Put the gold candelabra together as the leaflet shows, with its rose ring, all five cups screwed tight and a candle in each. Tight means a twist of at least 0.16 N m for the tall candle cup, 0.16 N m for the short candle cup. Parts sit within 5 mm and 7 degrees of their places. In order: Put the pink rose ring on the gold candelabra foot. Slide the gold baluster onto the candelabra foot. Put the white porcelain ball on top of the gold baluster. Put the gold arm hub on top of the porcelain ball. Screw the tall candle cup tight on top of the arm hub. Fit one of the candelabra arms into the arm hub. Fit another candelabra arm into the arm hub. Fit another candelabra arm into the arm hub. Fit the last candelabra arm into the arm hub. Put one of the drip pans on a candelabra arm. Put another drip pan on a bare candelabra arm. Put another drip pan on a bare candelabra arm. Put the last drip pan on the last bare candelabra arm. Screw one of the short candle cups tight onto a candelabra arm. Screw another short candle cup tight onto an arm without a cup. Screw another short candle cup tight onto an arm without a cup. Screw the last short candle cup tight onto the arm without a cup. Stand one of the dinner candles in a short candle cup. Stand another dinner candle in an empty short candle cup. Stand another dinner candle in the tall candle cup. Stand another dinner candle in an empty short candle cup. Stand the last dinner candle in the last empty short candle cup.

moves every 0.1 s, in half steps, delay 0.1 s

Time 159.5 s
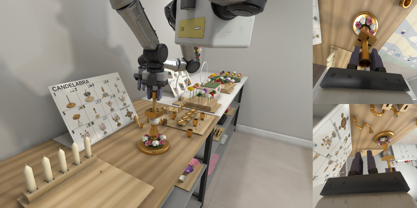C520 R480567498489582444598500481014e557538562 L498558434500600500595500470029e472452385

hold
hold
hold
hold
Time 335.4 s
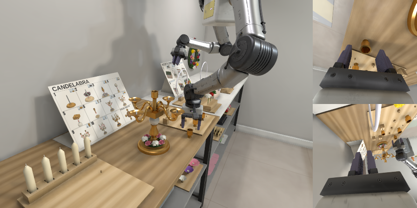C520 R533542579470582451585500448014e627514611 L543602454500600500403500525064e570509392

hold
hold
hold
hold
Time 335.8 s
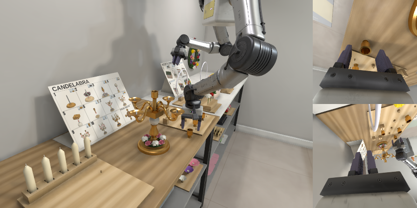C520 R533542579470582451585500448014e627514611 L543602454500600500403500525064e570509392

L500506500500500500494
L498512500
L498522500
L498530500500500500494
L498534500500500500494
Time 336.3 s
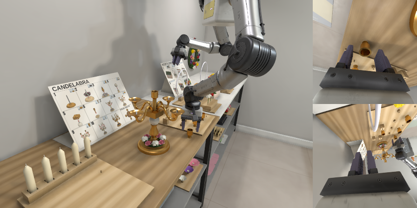C520 R533542579470582451585500448014e627514611 L543606454500600500403500525055e570511394

L498534502500500500494
L498526500500500500494
L500516500500500500496
L500506500
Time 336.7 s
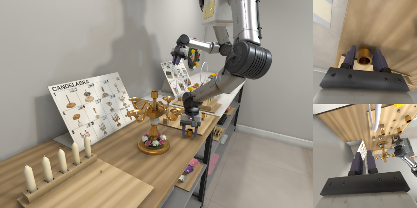C520 R533542579470582451585500448014e627514611 L543612454500600500403500525045e569514397

hold
hold
L500500500500498500492
L502500500
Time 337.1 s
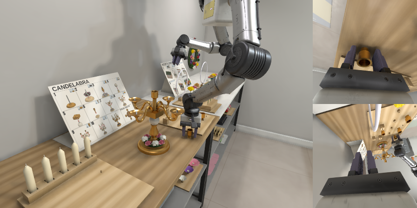C520 R533542579470582451585500448014e627514611 L543612454500600500403500525040e569514397

L502500500500500500492
hold
L500500500500500500492
hold
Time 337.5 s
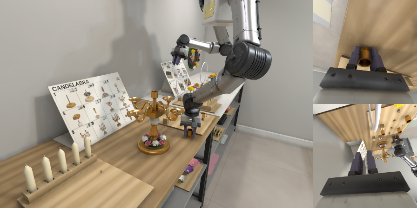C520 R533542579470582451585500448014e627514611 L543612454500600500403500524030e570514397

hold
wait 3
L500490500
L502478500
L502458500
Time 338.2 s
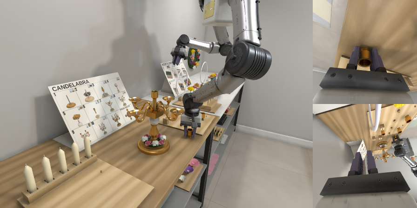C520 R533542579470582451585500448014e627514611 L543611454500600500403500524030e570513396

L502440500
L504422501
L506412501
L506406501
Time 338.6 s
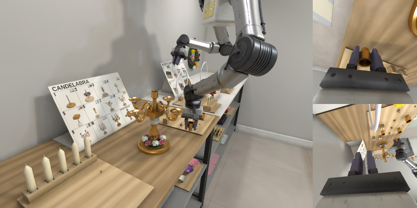C520 R533542579470582451585500448014e627514611 L544598454500600500403500524030e570507389

L504406499
L503404496
L501404492
L501404492
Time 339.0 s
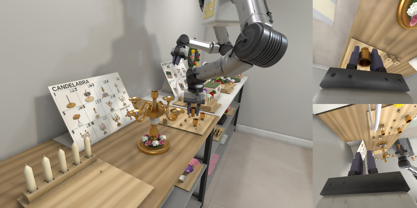C520 R533542579470582451585500448014e627514611 L545578454500600500403500524030e570498382

L499406492
L499406490
L494408485
L480418471
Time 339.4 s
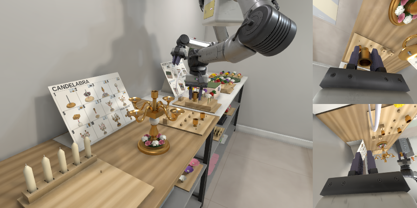C520 R533542579470582451585500448014e627514611 L545559452500600500403500524030e568489376

L462434454
L448458440
L441476433
L435486432
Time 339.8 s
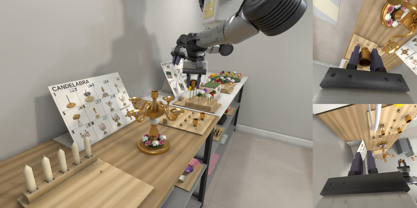C520 R533542579470582451585500448014e627514611 L537547442500600500403500524030e566474369

L436490430
L436490430
L436490430502500500500
L431492433
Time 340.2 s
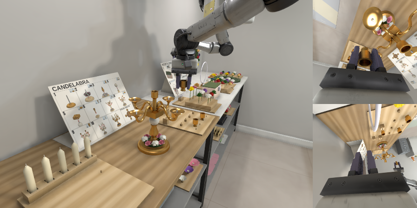C520 R533542579470582451585500448014e627514611 L524545428501600500403501524030e565463366

L424496438
L418502452
L414508463
L411514473
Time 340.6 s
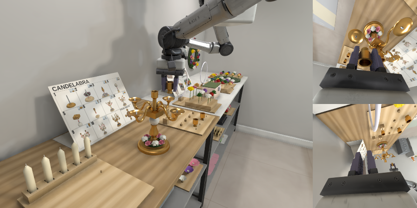C520 R533542579470582451585500448014e627514611 L508545416501600501403500524030e562464367

L408518478500500500500
L410524481
L415528484
L437542489
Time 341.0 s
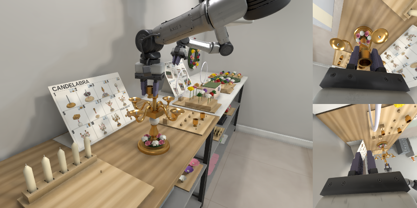C520 R533542579470582451585500448014e627514611 L490549411501600502403501524030e554475372

L460552496
L482548499
L492534501
hold
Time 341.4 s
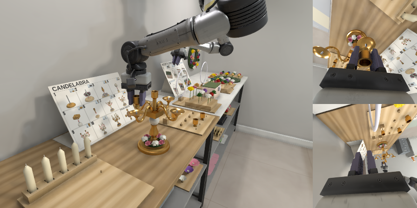C520 R533542579470582451585500448014e627514611 L482558411501600502403501524030e550482376

L500506500
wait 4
L500500502
hold
L499502504
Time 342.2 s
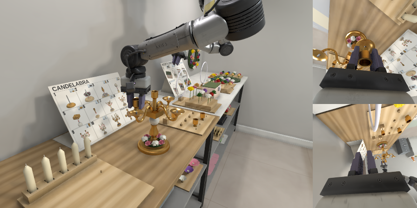C520 R533542579470582451585500448014e627514611 L482559411501600501403500524030e550483377

L499504504
L499506504
L500506502
L500506502
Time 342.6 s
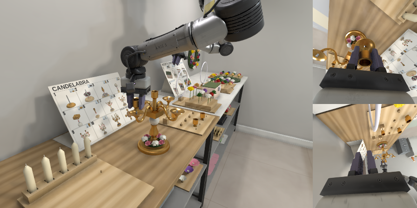C520 R533542579470582451585500448014e627514611 L482560411501600501403500524030e549484377

L500506500
L500506500
L500506498
L500508498
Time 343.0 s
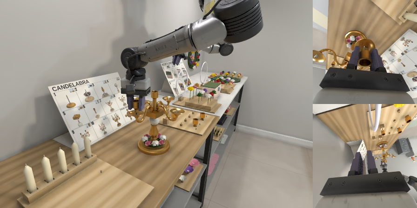C520 R533542579470582451585500448014e627514611 L482561412501600501403500524030e549484378

L502510500
L502498500
hold
hold
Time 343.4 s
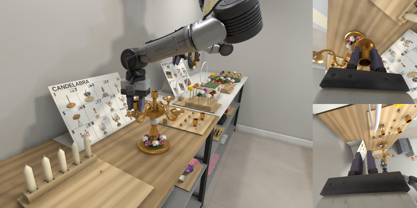C520 R533542579470582451585500448014e627514611 L482561411501600501403500524030e549484377

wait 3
L500500500
L500498500
L500496498
hold
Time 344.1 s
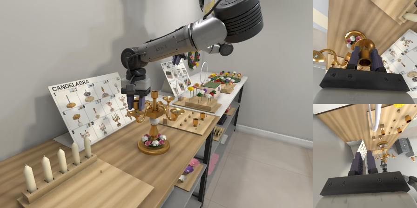C520 R533542579470582451585500448014e627514611 L482561411501600501403500524030e549484377

hold
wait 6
L500502500
L500504500
L500506500
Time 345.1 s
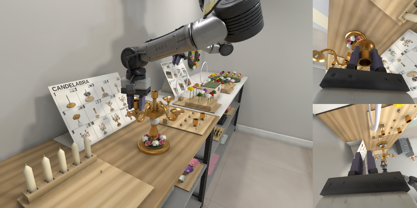C520 R533542579470582451585500448014e627514611 L482561411501600501403500524030e549484377

L500506500
L500506500
L500506500
L500504500
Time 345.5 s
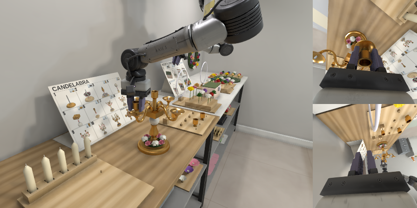C520 R533542579470582451585500448014e627514611 L482562411501600501403501524030e549485378

L500504500
L500506500
hold
L502506500500500500500
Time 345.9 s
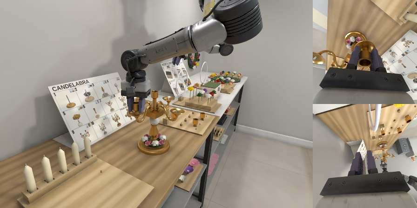C520 R533542578470582451585500448014e627514611 L482563411501600502403501524030e549485378

L502500500
hold
hold
hold
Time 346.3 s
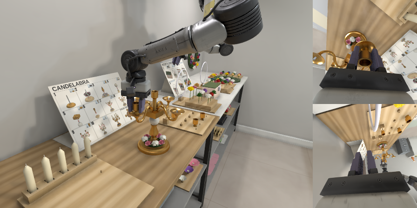C520 R533542579470582451585500448014e627514611 L482563411501600501403500524030e549485378

hold
hold
L500500500500500498505
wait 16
L502500500500506500500
L502500500502518500500
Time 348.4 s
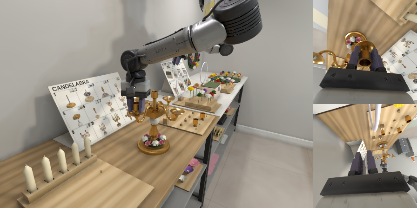C520 R533542579470582451585500448014e627514611 L482563411501600501403501525030e549485378

L500500500502528500500
L500502500500532500500
L500502500500534500500
L502500500500534500500
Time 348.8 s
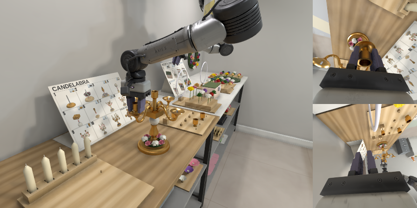C520 R533542579470582451585500448014e627514611 L482563411501600502411500545030e549484378

L502500500500534500500
L502500500500532502500
L500502500502532500500
L500502500502532500500
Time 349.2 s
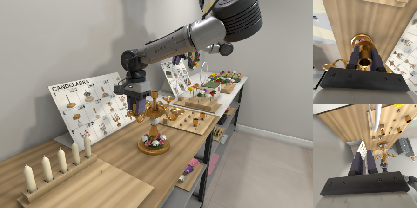C520 R533542579470582451585500448014e627514611 L482563411501600502424500565030e548483377

L500500500500534500500
L500500500500532502500
L500500500500532500500
L500500500500532500500
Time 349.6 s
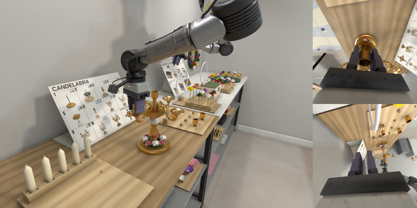C520 R533542579470582451585500448014e627514611 L482563411501600502441500581030e548483377

L500500500502534500500
L500500500502534500500
L500500500500532502500
L500500500500532502500
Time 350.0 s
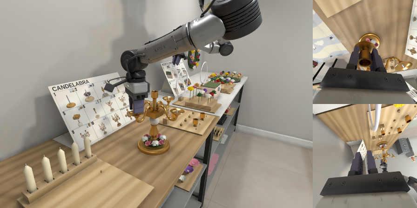C520 R533542579470582451585500448014e627514611 L482563411501600501461499592030e547482377

L500502500502526500500
L500502500502514500500
L500500500500504500500
hold
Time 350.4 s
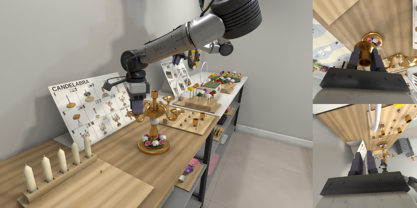C520 R533542579470582451585500448014e627514611 L482563411501600502473499596030e547482377

hold
L500500500500500500516
hold
hold
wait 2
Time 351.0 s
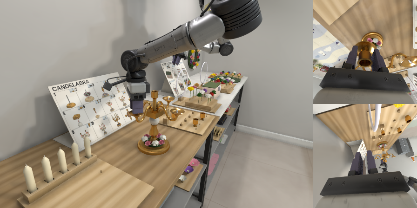C520 R533542579470582451585500448014e627514611 L482563411501600502473499596046e547482377

hold
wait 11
L500500500500488500500
L500500500500464500500
L500500500500444498500
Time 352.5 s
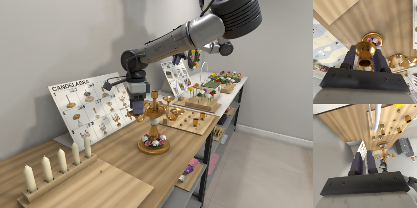C520 R533542579470582451585500448014e627514611 L482563411501600502467499594046e548482377

L500500500498436498500
L500500500498434500500
L500500500498434500500
L500500500500434498500
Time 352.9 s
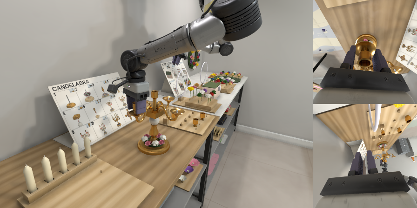C520 R533542579470582451585500448014e627514611 L482563411501600501429500571046e548483377

L500500500500434498500
L500500500498434500500
L500500500498436500500
L500500500500436500500
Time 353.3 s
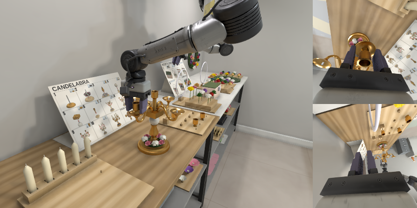C520 R533542579470582451585500448014e627514611 L482563411501600501405501531046e549485378

L498500500500434498500
L500500500500434498500
L500500500498434498500
L502500500498436498500
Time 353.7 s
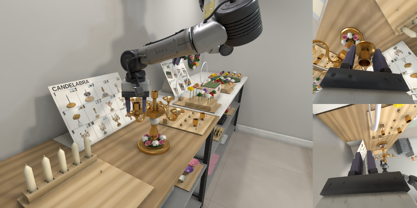C520 R533542579470582451585500448014e627514611 L482563411501600502401502485046e550487379

L500500500498436500500
L500500500500434500500
L500500500500434500500
L500500500500434498500
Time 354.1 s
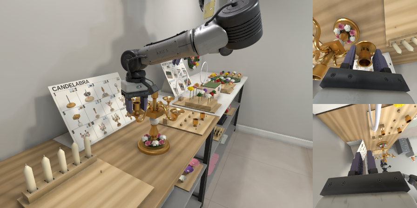C520 R533542579470582451585500448014e627514611 L482563411501600502418502442046e552489379

L500500500498436498500
L498500500498436498500
L500502500498434498500
L500500498500434500500
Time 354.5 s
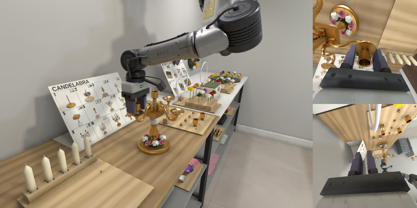C520 R533542579470582451585500448014e627514611 L482563411502600502452502412046e553491381

L500500500500434500500
L500500500498436500500
L500500502498436498500
L500500500500434498500
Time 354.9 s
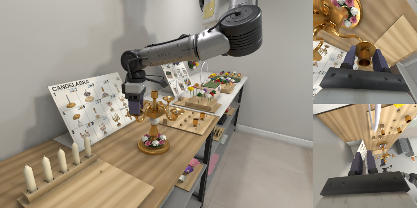C520 R533542579470582451585500448014e627514611 L482563411501600502497502400046e554494382

L500500498500446500500
L502500500500470500500
L500500502
hold
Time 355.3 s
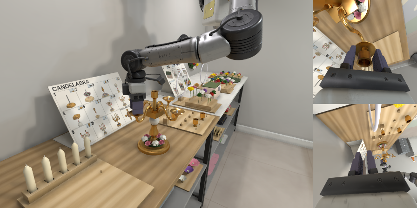C520 R533542579470582451585500448014e627514611 L482563411501600502528502404046e555495382

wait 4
L500500500500500500496
hold
hold
hold
L500500500500500500496
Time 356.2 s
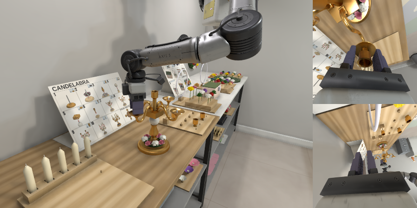C520 R533542579470582451585500448014e627514611 L482563411501600502528502404042e555495383

L500500500500500500496
L500500500500500500496
L500500500500500500496
L500500500500500500496
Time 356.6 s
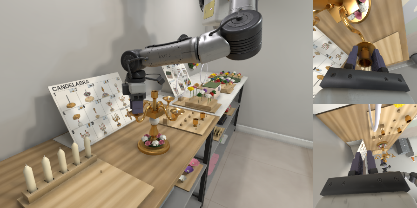C520 R533542579470582451585500448014e627514611 L482563411501600502528502404034e555495383

L500500500500500500496
L500500500500500500496
L500500500500500500496
hold
